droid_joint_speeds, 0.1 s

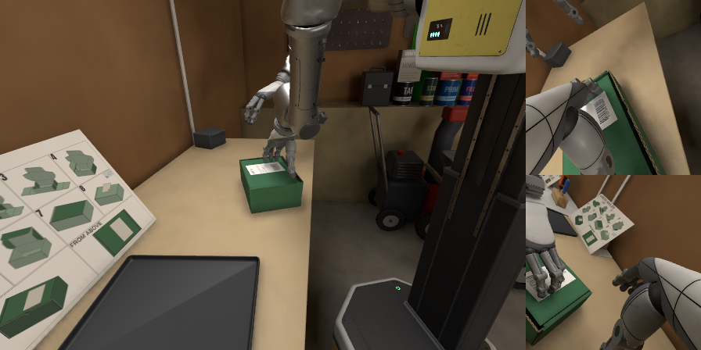R joints 52 96 -104 121 -42 -20 127, 478 -375 1043, 19 7 -98, 92 34 20, 104, tips 9 -10 133, 25 113 135, 6 112 135, -11 113 131. L joints 95 8 -131 95 18 -13 86, 463 -159 938, 1 15 -99, -11 98 14, 104, tips 6 39 115, 23 -147 108, 4 -150 107, -18 -146 109. Torso joints 911. Camera 636 527 1263, -14 -89 -43, -98 17 -4

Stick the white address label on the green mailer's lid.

[0.01, 0.00, -0.01, 0.00, 0.02, 0.00, -0.02, 0.00, 0.000, 0.000, 0.000, 0.000, 0.000, 0.000, 0.000, 0.000, 0.000, 0.000, 0.000, 0.000, -0.09, 0.03, -0.01, -0.02, -0.05, -0.02, -0.03, 0.01, 0.000, 0.000, 0.000, 0.000, 0.000, 0.000, 0.000, 0.000, 0.000, 0.000, 0.000, 0.000, 0.000]
